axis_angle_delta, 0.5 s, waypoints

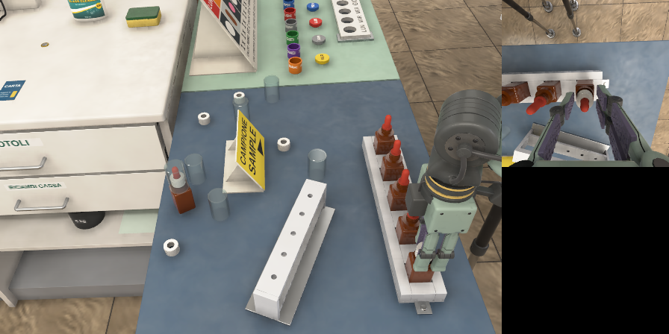R 469 230 97, 0 0 -100, 5 100 0, 38. Base. Camera 697 639 715, 5 -70 -71, -100 1 -8

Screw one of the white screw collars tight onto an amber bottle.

position: 0.0 0.0 0.1; rotation: 0.00 0.00 1.00 54.7
